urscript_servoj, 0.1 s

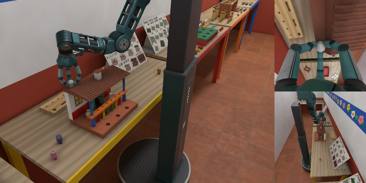R joints -63 23 87 -43 -113 -95, 329 332 238, 0 -1 -100, -78 63 0, 24, tips 0 -20 152, 18 10 152, -17 10 152. Torso joints 836. Base. Camera -396 1035 774, 39 -76 -53, -89 -46 0
servoj([-1.0936, 0.4048, 1.5219, -0.7544, -1.9748, -1.6588])
rq_move(214)
set_thumb([0.000, -0.020, 0.152])
set_index([0.018, 0.010, 0.152])
set_middle([-0.017, 0.010, 0.152])
set_torso([0.836])
set_base([0.000, 0.000, 0.0000])

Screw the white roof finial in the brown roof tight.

servoj([-1.0923, 0.4062, 1.5219, -0.7522, -1.9745, -1.6631])
rq_move(216)
set_thumb([0.000, -0.021, 0.152])
set_index([0.018, 0.010, 0.153])
set_middle([-0.018, 0.010, 0.152])
set_base([0.000, 0.000, 0.0003])
